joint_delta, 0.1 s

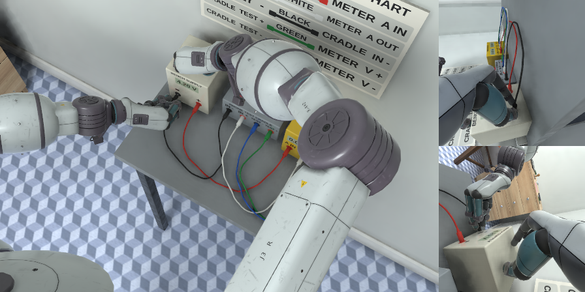R joints 124 6 -136 79 14 16 42, 790 195 169, 53 25 -81, -42 91 1, 26, tips 21 26 153, 22 91 155, 9 54 93. L joints 53 62 -65 107 4 -6 -11, 708 235 49, 87 1 -49, -5 100 -7, 0, tips 20 -44 153, 24 -73 155, 9 -56 79. Torso joints 509. Base. Camera 156 -221 1290, 36 20 -91, 49 -87 0

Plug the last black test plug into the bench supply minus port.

R495493494490500504503496t505503500i502499501m500500500 L505500497497502502500505t500503500i499497500m500500500 T499 B500500500
